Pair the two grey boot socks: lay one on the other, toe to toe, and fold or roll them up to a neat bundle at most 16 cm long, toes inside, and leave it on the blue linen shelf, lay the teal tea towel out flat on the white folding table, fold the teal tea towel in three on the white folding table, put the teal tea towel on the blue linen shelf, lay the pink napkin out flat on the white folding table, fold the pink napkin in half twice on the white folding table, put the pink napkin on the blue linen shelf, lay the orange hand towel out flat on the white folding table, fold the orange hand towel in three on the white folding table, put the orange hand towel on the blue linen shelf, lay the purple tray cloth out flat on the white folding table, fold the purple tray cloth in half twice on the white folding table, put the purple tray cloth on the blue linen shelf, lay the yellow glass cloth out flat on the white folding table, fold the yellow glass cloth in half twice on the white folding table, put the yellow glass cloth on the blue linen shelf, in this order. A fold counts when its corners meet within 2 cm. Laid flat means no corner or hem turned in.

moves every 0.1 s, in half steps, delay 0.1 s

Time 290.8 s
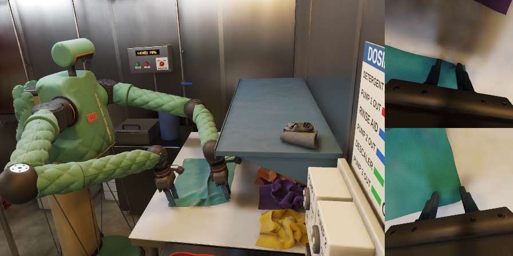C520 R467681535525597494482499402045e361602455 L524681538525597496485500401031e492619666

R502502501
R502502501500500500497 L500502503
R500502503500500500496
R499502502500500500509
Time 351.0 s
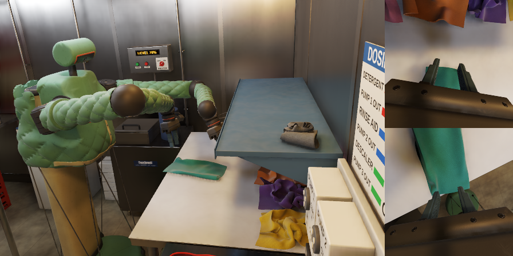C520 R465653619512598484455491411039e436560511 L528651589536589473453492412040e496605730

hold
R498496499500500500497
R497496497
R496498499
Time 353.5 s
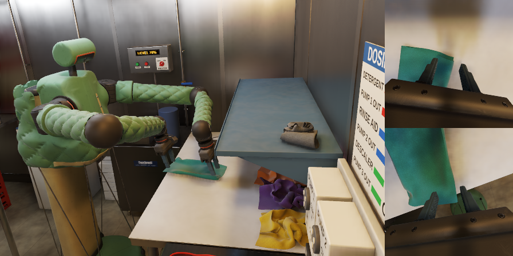C520 R460671603520598502459511409048e418577487 L513671577525597501459511409048e498610702

L499496504
R499498504
hold
hold
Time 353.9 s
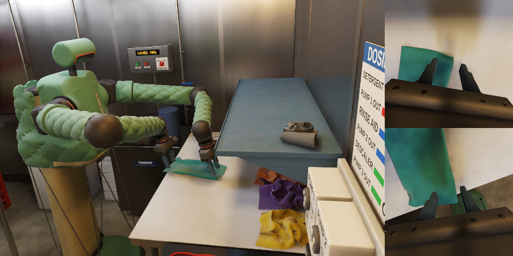C520 R460671603520598502459511409048e419577487 L514671577525597501459511409048e498610703

hold
R500502503 L497504503
R500508503 L496510502
R497516503 L496518505502500501500
R495522503 L496522505500500503500e498514493
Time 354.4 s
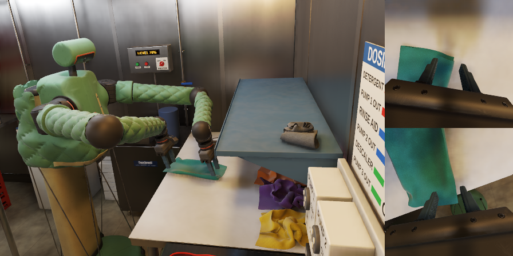C520 R460672603520598502459511409048e419578487 L513672577525597501459511409048e498611703

R496528502 L497524503
R497528500e504520501 L497522503500500503500
R499522502 L497518503
R497514503 L497510503
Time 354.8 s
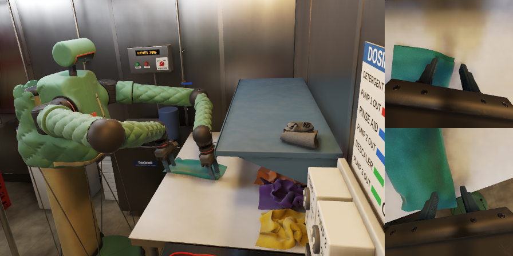C520 R460678603520598502459511409048e420581487 L513678577523597501459511409048e498613702

R497506503 L497504503
hold
hold
hold
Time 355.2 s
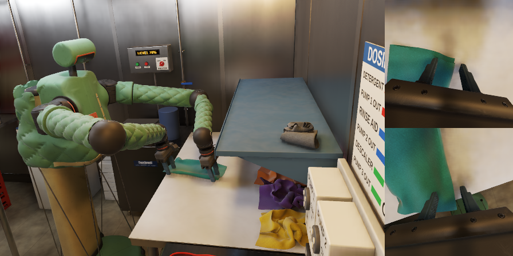C520 R460680603520598502459511409048e420583488 L513680577522597501459511409048e498614702

hold
R500500503 L500500503
R500502503 L500502503
L500502503
R499502502 L499502502
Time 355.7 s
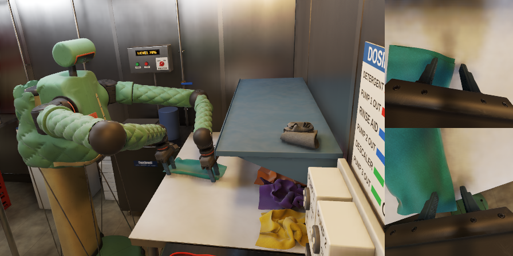C520 R460681603520598502459511409048e420583488 L513680577522598501459511409048e498614702

R499502502 L499502502
L500502503
R500504503
R499502504501500498494 L500502503503498500494
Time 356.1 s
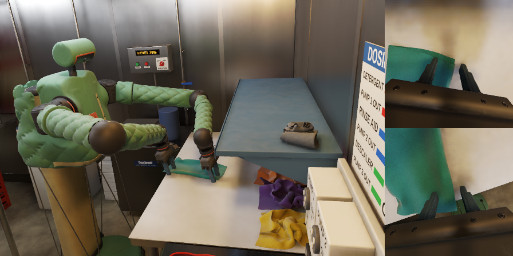C520 R460681603520598502459510409048e420583488 L513681577522598501459510409048e497615702

R500502506 L502502507
R502502510504498498488 L503502508504500498494
R504502511507498498500 L504502511505500497500
R504500511507500498493 L504502511505498497491
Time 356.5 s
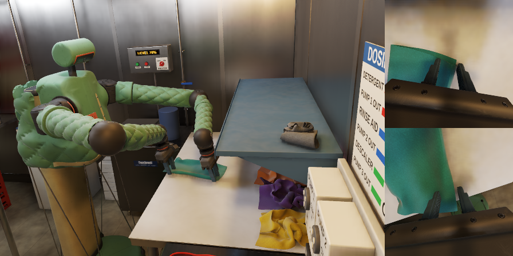C520 R460681604521598504460512409036e420584488 L513681578522597503459512410036e497615702

R504500511507500495500 L505502512505498497494
R502500513507498495490 L505500512507498495495
R501500511508498497490 L504500514510498495500
R502498510508500497496 L504500511508498497490
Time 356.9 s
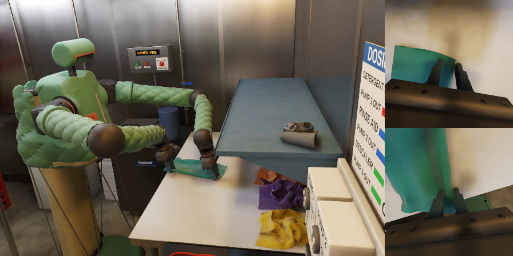C520 R461681605522597508461516409021e420585487 L514680579524597507461517410031e498614701

R502500510505500497500 L501498508
R502500510503500497492 L502498510503500497491
R502498510 L504498511503500497491
R501498508500500500496 L502496510501500498497
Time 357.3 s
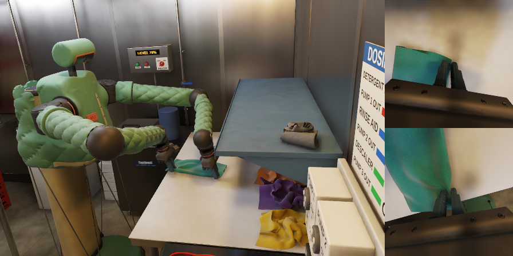C520 R462681607524596511461520410011e419587486 L515681581526596510462520410010e498613701

R501498508 L501498508
L500498506500500500495
R500500506 L500498506
hold
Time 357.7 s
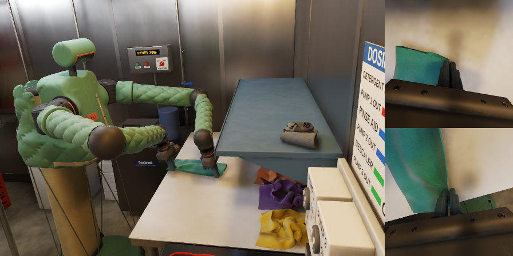C520 R462681608524596511461520410006e419587487 L515681582526596511462521410002e498612702

L500500503
hold
hold
L500502503
R497502503
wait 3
R499494504 L499494504496500499500
R500484506496500502500 L500486506
